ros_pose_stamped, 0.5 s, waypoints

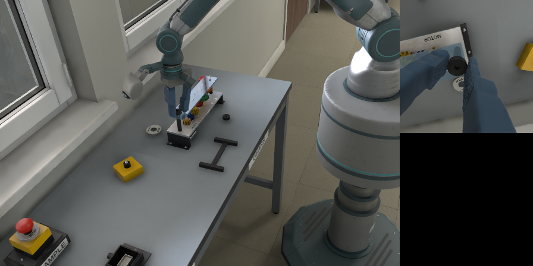R 478 431 131, 2 8 -100, 22 97 8, 26. Base. Camera -342 1108 858, 57 -55 -61, -73 -68 -8
pose: {position: {x: 0.4784, y: 0.4311, z: 0.1306}, orientation: {x: 0.110, y: 0.993, z: 0.041, w: 0.005}}
gripper: {position: 0.0255}
base: {forward: 0.0000, left: 0.0000, turn_left: 0.000}

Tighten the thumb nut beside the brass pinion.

pose: {position: {x: 0.4878, y: 0.4218, z: 0.1299}, orientation: {x: 0.633, y: 0.773, z: 0.035, w: 0.028}}
gripper: {position: 0.0001}
